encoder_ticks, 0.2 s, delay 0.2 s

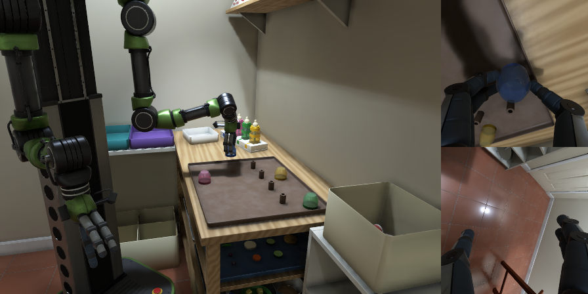R joints 14 -11 117 0 -103 0, 471 -320 907, 66 -17 -73, 71 -18 68, 126, tips 0 -75 146, 12 74 147, -12 74 147. L joints 39 -7 111 -36 -86 -118, 323 503 887, 1 0 -100, -25 97 0, 44, tips 0 30 145, 12 -31 147, -12 -30 147. Torso joints 696. Base. Camera 994 -642 1350, -51 80 -32, 84 54 0
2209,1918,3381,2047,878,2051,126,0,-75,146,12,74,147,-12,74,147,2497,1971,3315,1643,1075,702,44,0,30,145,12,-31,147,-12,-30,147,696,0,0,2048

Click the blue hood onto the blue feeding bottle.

2209,1918,3381,2047,878,2051,126,0,-75,146,12,74,147,-12,74,147,2645,2048,3323,1635,996,656,29,0,16,140,12,-18,144,-12,-18,144,696,0,0,2048
